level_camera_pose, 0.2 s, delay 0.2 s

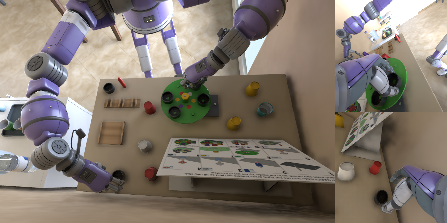R -282 643 22, 0 100 0, 79 0 -61, 73, tips 15 3 125, 24 91 125, 6 91 125, -10 40 66. L 28 624 366, -1 100 0, 98 1 20, 40, tips 15 -18 124, 24 -72 125, 6 -73 125, -10 -43 56. Camera 721, -12 92 37, 99 13 0
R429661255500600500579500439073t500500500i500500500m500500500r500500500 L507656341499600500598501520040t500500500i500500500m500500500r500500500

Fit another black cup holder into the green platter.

Rr500499499 L507662341499600500598501520024t503466490i498518496m499516495
